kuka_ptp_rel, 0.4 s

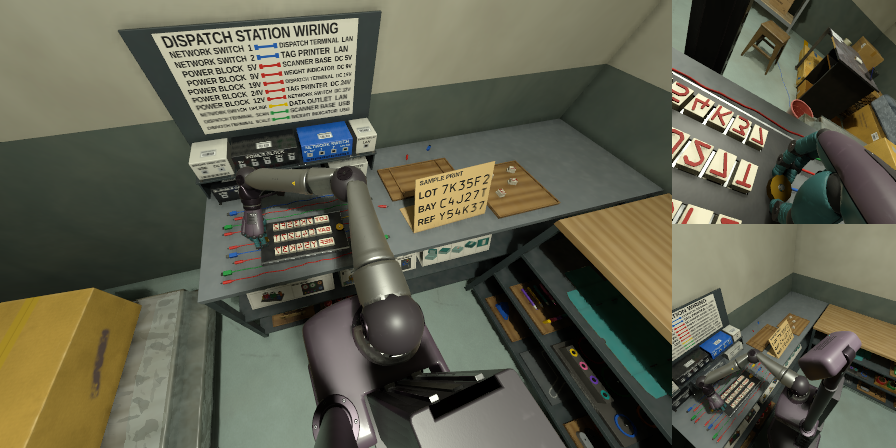R joints 7 87 73 61 135 -91 66, 503 249 40, 0 0 -100, -96 29 0, 20, tips 12 29 124, 25 63 124, 7 65 124, -9 41 57, -21 40 52. Torso joints 757. Base. Camera 12 131 771, 53 -18 -83, -32 -95 0

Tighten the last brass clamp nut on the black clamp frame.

PTP_REL {A1 4.71, A2 -0.55, A3 0.12, A4 5.29, A5 1.95, A6 8.87, A7 10.76}
GRIP(4.1)
SET_thumb({thumb_x 1.6, thumb_y 0.4, thumb_z -0.1})
SET_ring({ring_x -0.9, ring_y 0.7, ring_z -0.4})
SET_little({little_x -0.4, little_y 1.0, little_z -0.8})
